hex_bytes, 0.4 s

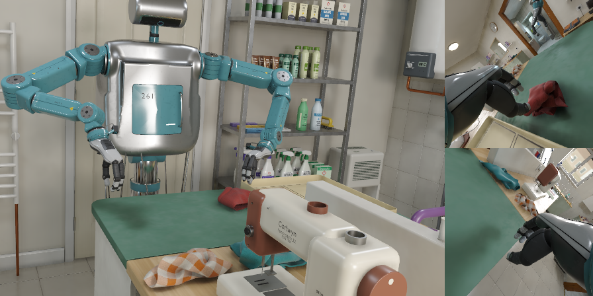R -302 435 1361, 0 100 0, 68 0 -73, 36, tips 15 22 124, 21 72 126, 4 72 126. L 129 468 1639, -18 91 -38, 37 42 83, 32, tips 15 -24 124, 21 -70 125, 4 -70 125. Base. Camera 1417, 2 21 98, 100 -7 0

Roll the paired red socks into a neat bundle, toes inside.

800800800800800800A1A8008008008008008008008008007A988C86C9A98D69CBAA2800800800800800800800800800800800800
